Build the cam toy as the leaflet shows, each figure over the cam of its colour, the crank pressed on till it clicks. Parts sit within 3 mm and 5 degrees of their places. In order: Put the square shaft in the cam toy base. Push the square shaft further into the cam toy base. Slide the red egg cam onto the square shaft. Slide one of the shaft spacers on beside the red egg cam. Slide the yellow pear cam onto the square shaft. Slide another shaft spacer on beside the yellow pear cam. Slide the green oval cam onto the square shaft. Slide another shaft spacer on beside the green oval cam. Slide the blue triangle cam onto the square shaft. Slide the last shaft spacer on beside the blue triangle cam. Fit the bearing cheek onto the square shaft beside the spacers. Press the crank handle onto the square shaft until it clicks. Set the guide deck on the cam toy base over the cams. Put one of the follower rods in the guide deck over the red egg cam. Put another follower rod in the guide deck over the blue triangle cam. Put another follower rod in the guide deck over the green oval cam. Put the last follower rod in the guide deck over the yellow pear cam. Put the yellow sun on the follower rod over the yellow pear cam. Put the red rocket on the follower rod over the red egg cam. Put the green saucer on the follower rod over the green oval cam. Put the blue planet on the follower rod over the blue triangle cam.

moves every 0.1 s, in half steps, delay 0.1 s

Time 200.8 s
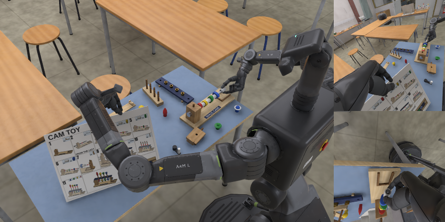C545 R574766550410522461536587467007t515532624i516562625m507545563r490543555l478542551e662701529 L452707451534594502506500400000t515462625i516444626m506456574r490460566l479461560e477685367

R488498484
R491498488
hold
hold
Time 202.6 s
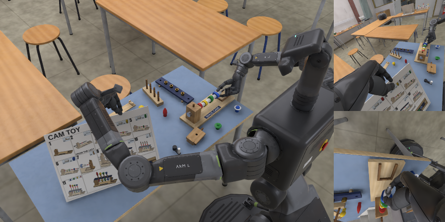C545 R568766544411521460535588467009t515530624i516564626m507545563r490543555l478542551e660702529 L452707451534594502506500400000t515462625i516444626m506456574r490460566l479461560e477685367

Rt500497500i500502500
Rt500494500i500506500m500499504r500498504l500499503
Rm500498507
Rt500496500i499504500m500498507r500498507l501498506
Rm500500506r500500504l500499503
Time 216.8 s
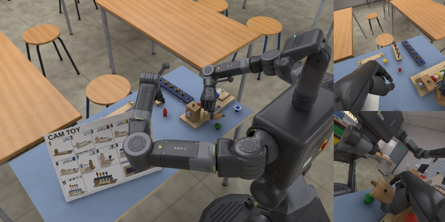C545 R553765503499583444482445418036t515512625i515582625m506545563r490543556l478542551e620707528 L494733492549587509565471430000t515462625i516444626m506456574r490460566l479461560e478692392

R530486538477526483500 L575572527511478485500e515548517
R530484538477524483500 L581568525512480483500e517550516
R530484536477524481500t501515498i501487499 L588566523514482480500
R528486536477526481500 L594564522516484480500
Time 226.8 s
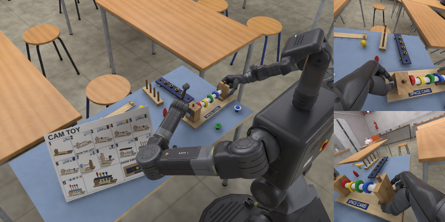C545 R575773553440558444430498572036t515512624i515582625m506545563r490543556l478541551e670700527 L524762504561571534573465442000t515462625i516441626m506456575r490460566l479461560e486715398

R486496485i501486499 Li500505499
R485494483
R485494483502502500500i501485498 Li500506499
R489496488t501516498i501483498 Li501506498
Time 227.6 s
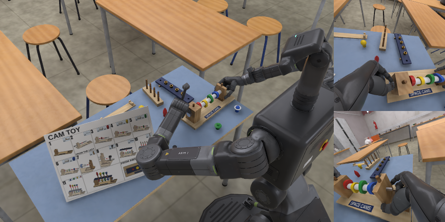C545 R571773549440558445431497573036t514512624i515581625m506545563r490543556l478541551e670701527 L524762504561571534573465442000t515462625i516444626m506456575r490460566l479461560e486715398

hold
Rt501513499i501487499 L501498496
Rt500506500i500495500 L495488487
Rt500499500i500501500 L484472479
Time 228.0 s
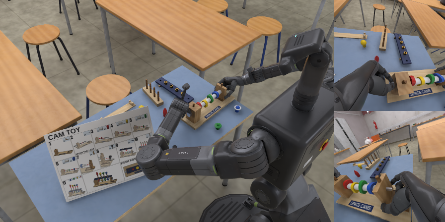C545 R571773549440558445431497572036t515512624i515581625m506545563r490543556l478541551e670701527 L524762504561571534573465442000t515462625i516444626m506456575r490460566l479461560e486715398

R499496496t500499500i500501500 L470446472501508504500e477460475
R500494498t500498500i500501500 L460422471504516509500i499498501e470442470
R513478509t500498500i500502500 L452408467505522513500i499497501
R527460524t500496500i500504500m500500501 L453408462503524514500
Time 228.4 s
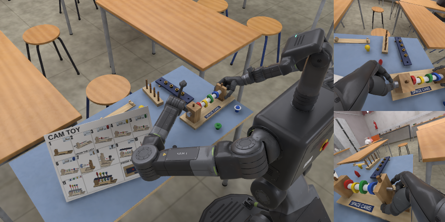C545 R571773549440558445431497572039t514510624i515584626m506545563r490543556l478541551e670700527 L518753499561573532571468438000t515462625i517447625m506456575r490460566l479461560e482708392

R530436528500498500500t500492500i500509500m500499505r500500503l500499504 L453404462503526514500
R525420518502496500500i500507500m500500506r500498506l500499503 L456406464503526514500i500499500
R509408504502494500500t501495500m500500506r500496505l501497504 L456406464505526513500
R496406491504490499500m500500506r500498505l501499504 L455408460505526513500
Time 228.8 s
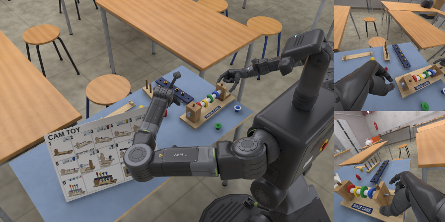C545 R576761554441559445430497572050t514503625i515592626m506544567r490543559l478540554e674693526 L508734491558578523562476425000t515462625i516445625m506456575r490460566l479461560e478696384

R483420471504486499500m500499505r500499504l501500504 L452412458505526513500
R474440453506482499500 L448416457503524514500e496462466
R463466435508478498500r500500502l500500502 L443428454503524514500e497464472
R454482423508476498500 L437440454503526514500
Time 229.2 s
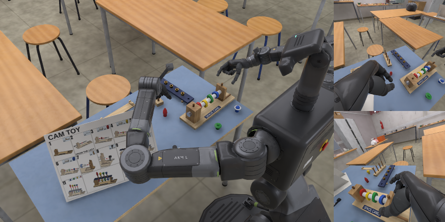C545 R574746549446561441424496565052t515501625i515592626m506543574r490540565l479539558e677685526 L498716483554583516549485414000t515462625i516444625m506456575r490460566l479461560e476688377

R449496412508474498500 L430460450505526513500
R448500408510472498500 L423474447506526515500
R450516409510472498500 L416488443504524516500
R454530415510474498500 L414496443503524514500
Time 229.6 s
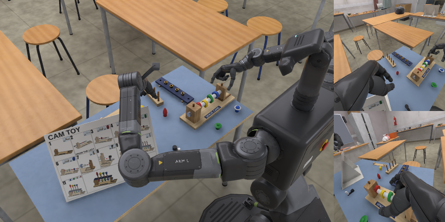C545 R564744532459565436413493549052t515501625i515592626m506543574r490540566l479539559e671683529 L483707473547588510534492406000t515462625i516444625m506456575r490460566l479461560e476685371

R471528441506482499500 L413500441503526514500
L413496441506526515500e501492487
R501500496500498502500 L415494441506526515500
R504498499 L417494442504524516500
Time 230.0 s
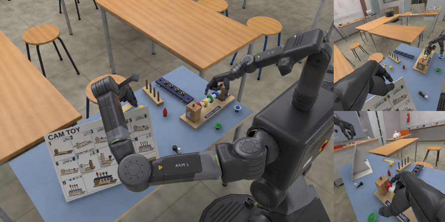C545 R558749520468569435407493537052t515501625i515592626m506543574r490540566l479539559e664684531 L464707461540592505518498402000t515462625i516444625m506456575r490460566l479461560e477685367

L445498462502516510500
L478498485501508504500
hold
hold
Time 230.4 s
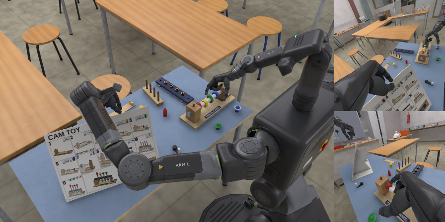C545 R558749520468568434407492537052t515501625i515592626m506543574r490540566l479539559e664685531 L451707452534594503506501400000t515462625i516444625m506456575r490460566l479461560e476684368

hold
hold
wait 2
R502500501 L502496501
hold
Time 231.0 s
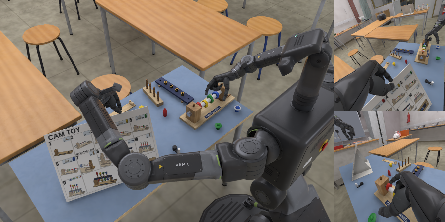C545 R558749520468568434407492537052t515501625i515592626m506543574r490540566l479539559e664685531 L451707453534594502505501400000t515462625i516444625m506456575r490460566l479461560e476684368

R502498500
L501498498
hold
B505496507
B516488521
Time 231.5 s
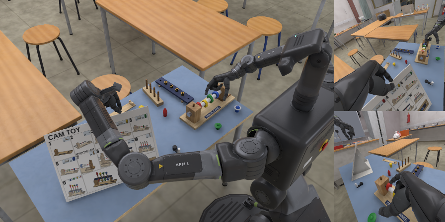C545 R558749520468568434407492537052t515501625i515592626m506543574r490540566l479539559e664685531 L451707453534594502506501400000t515462625i516444625m506456575r490460566l479461560e476684369

B529479537
B538472549
L498502515498500500500 B543469555
L499500504 B543469555
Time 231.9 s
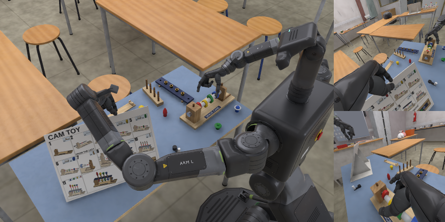C545 R546749528474569432404492528052t515501625i515592626m506543574r490540566l479539559e650685550 L447706450533594506516501401000t515462625i516444625m506456575r490460566l479461560e479684370

B537473549
B527481536
B515489520
hold
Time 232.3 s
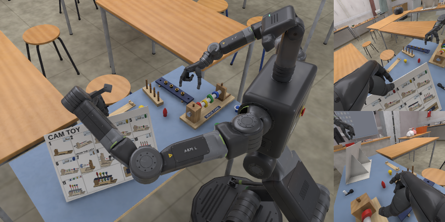C545 R526750540485568428401492513052t515501625i515592626m506543574r490540566l479539559e626685576 L439707449532594510530500405000t515462625i516444625m506456575r490460566l479461560e484684372

hold
hold
hold
hold
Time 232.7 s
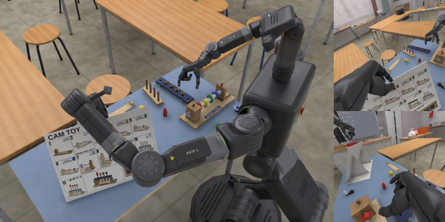C545 R525749538486569429401492512052t515501625i515592626m506543574r490540566l479539559e624685577 L439706446531594511531501405000t515462625i516444625m506456575r490460566l479461560e485684371

hold
hold
hold
hold
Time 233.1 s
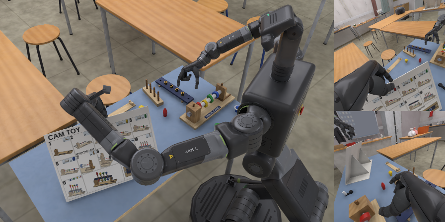C545 R524749539486568428401492512052t515501625i515592626m506543574r490540566l479539559e624685577 L438707447532594511531500405000t515462625i516444625m506456575r490460566l479461560e484684372

hold
R472512464504488501500t500502500i500498500
R447524427508476500500t500508500i500493500
R433530407510470500500t500511500i500489500
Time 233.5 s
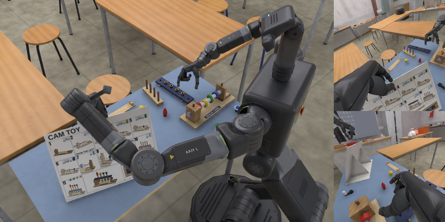C545 R523750537487569429401492509051t515501625i515592626m506543574r490540566l479539559e621685577 L439707447532594511531500405000t515462625i516444625m506456575r490460566l479461560e484684372

R437530406512470499500t500511500i500489500
R445530404513470501500t500510500i500489500
R453526403511470501500t500510500i500495500
R464526400511470501500i500495500
